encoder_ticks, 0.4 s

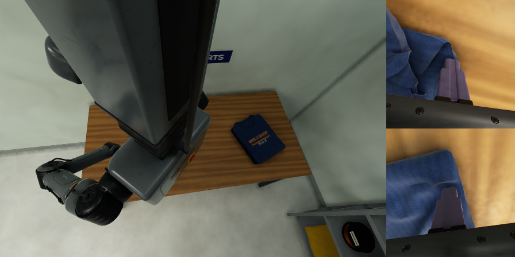R joints 41 26 -119 113 -56 -59 121, 93 -106 47, 0 0 -100, -76 65 0, 0. L joints 63 14 -125 95 -50 -29 128, 275 74 34, 0 0 -100, 65 76 0, 0. Torso joints 611. Base. Camera -174 143 1271, 20 -40 -89, -82 -57 8
2519,2338,696,3332,1415,1378,3420,0,2767,2211,622,3130,1485,1713,3503,0,611,0,0,2048

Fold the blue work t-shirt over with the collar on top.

2516,2345,733,3367,1322,1371,3486,0,2788,2224,639,3164,1453,1715,3523,0,611,0,0,2048
